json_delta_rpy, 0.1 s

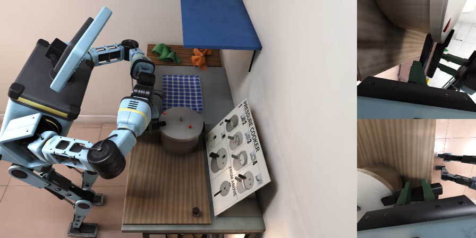R 451 -107 1023, 0 -1 -100, -98 -20 0, 28. L 444 -18 989, 0 -86 -50, 0 -50 86, 0. Base. Camera 528 -940 1954, 5 70 -71, 100 -2 5

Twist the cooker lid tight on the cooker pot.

{"right": {"position": {"x": -2.3, "y": 9.3, "z": 0.0}, "rotation": {"roll": 0.2, "pitch": 0.0, "yaw": -3.4}}}
